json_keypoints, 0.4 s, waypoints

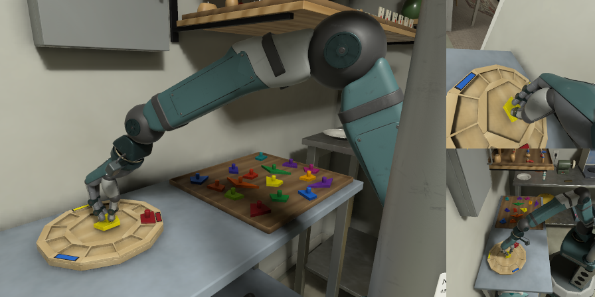R 393 488 49, -1 -1 -100, 58 81 -2, 5, tips 15 35 124, 24 53 125, 6 57 126. Base. Camera -216 356 367, 94 -20 -28, -20 -98 1
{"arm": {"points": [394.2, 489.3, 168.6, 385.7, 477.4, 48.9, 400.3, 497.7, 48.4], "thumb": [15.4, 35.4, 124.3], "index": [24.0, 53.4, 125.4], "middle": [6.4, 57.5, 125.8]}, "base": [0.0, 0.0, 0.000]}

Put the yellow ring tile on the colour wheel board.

{"arm": {"points": [442.4, 526.8, 178.7, 434.8, 519.8, 58.8, 447.1, 535.5, 58.7], "thumb": [15.0, 39.9, 123.5], "index": [23.8, 52.4, 125.1], "middle": [6.2, 54.0, 124.4]}}
